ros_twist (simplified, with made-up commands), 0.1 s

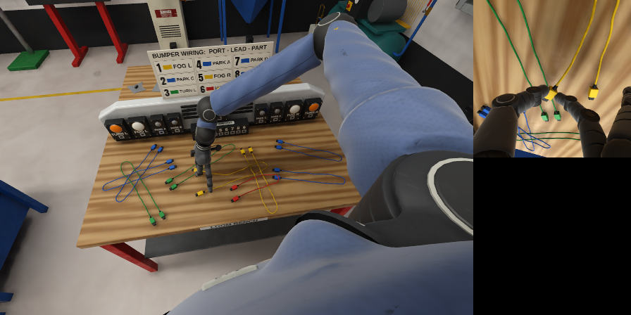R 692 -174 926, 15 19 -97, -98 17 -11, 65, tips 0 -17 176, 15 126 155, -15 15 181. Base. Head -30 53. Camera 122 -46 1750, 52 -30 -80, -51 -86 0

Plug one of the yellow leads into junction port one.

twist: {linear: {x: 0.103, y: -0.062, z: 0.011}, angular: {x: -0.05, y: -0.03, z: -1.21}}
gripper: {position: 0.049}
thumb: {thumb_x: 0.000, thumb_y: 0.000, thumb_z: 0.000}
index: {index_x: 0.000, index_y: 0.000, index_z: 0.000}
middle: {middle_x: 0.000, middle_y: 0.000, middle_z: 0.000}
cmd_vel: {linear: {x: 0.000, y: 0.000}, angular: {z: 0.00}}
head: {pan: 0.00, tilt: 0.00}
